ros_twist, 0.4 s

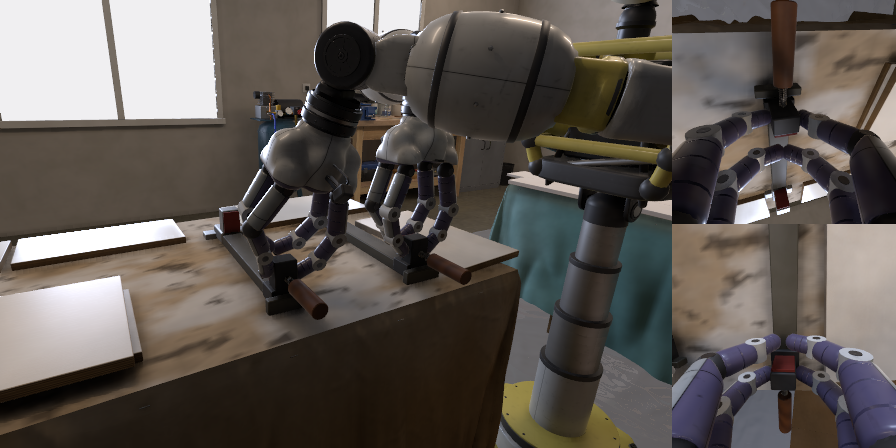R 680 -8 68, 7 0 -100, -100 -3 -7, 7, tips 29 -17 232, 29 16 231, -29 30 235, -29 -30 236. L 948 -12 76, 24 -27 -93, 97 3 24, 34, tips 30 29 235, 29 -31 234, -29 -10 227, -29 9 227. Camera 1171 605 353, -45 -83 -32, -88 47 2

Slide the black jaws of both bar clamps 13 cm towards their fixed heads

right_twist: {linear: {x: 0.003, y: -0.111, z: -0.002}, angular: {x: 0.00, y: 0.00, z: 0.00}}
right_gripper: {position: 0.000}
right_thumb: {thumb_x: 0.000, thumb_y: 0.061, thumb_z: -0.027}
right_index: {index_x: 0.000, index_y: -0.086, index_z: -0.042}
right_middle: {middle_x: 0.000, middle_y: -0.084, middle_z: -0.042}
right_ring: {ring_x: 0.000, ring_y: 0.085, ring_z: -0.042}
left_twist: {linear: {x: 0.003, y: -0.112, z: -0.004}, angular: {x: 0.00, y: 0.00, z: 0.00}}
left_gripper: {position: 0.019}
left_thumb: {thumb_x: 0.000, thumb_y: 0.000, thumb_z: 0.000}
left_index: {index_x: 0.000, index_y: 0.000, index_z: 0.000}
left_middle: {middle_x: 0.000, middle_y: 0.000, middle_z: 0.000}
left_ring: {ring_x: 0.000, ring_y: 0.000, ring_z: 0.000}
